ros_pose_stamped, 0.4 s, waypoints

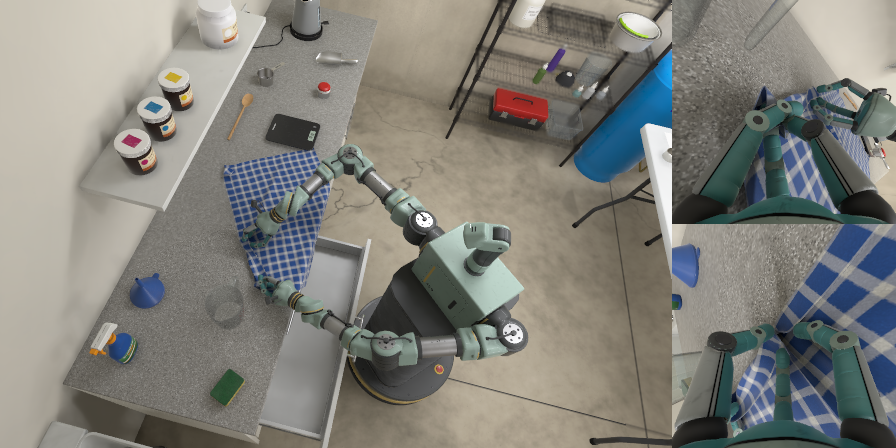R 527 -572 929, 69 -12 -72, -71 12 -70, 27, tips 0 -21 147, 20 9 146, -20 9 146. L 561 -396 941, 34 -89 -31, -5 -35 94, 17, tips 0 -10 140, 3 17 141, 21 -7 136. Camera 765 154 2348, -34 -38 -86, -84 53 10
right_pose: {position: {x: 0.5272, y: -0.5723, z: 0.9292}, orientation: {x: -0.597, y: 0.709, z: -0.288, w: 0.241}}
right_gripper: {position: 0.0274}
right_thumb: {thumb_x: 0.0000, thumb_y: -0.0214, thumb_z: 0.1466}
right_index: {index_x: 0.0198, index_y: 0.0094, index_z: 0.1460}
right_middle: {middle_x: -0.0197, middle_y: 0.0094, middle_z: 0.1458}
left_pose: {position: {x: 0.5611, y: -0.3965, z: 0.9410}, orientation: {x: 0.805, y: 0.079, z: 0.158, w: 0.566}}
left_gripper: {position: 0.0172}
left_thumb: {thumb_x: 0.0000, thumb_y: -0.0102, thumb_z: 0.1398}
left_index: {index_x: 0.0034, index_y: 0.0173, index_z: 0.1412}
left_middle: {middle_x: 0.0208, middle_y: -0.0069, middle_z: 0.1360}

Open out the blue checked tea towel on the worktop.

right_pose: {position: {x: 0.5240, y: -0.5725, z: 0.9238}, orientation: {x: -0.597, y: 0.709, z: -0.287, w: 0.240}}
right_gripper: {position: 0.0140}
right_thumb: {thumb_x: 0.0000, thumb_y: -0.0132, thumb_z: 0.1466}
right_index: {index_x: 0.0128, index_y: 0.0072, index_z: 0.1466}
right_middle: {middle_x: -0.0128, middle_y: 0.0081, middle_z: 0.1463}
left_pose: {position: {x: 0.5615, y: -0.3966, z: 0.9408}, orientation: {x: 0.805, y: 0.079, z: 0.158, w: 0.566}}
left_gripper: {position: 0.0457}
left_thumb: {thumb_x: 0.0000, thumb_y: -0.0228, thumb_z: 0.1279}
left_index: {index_x: -0.0309, index_y: 0.0173, index_z: 0.1148}
left_middle: {middle_x: 0.0295, middle_y: 0.0171, middle_z: 0.1182}
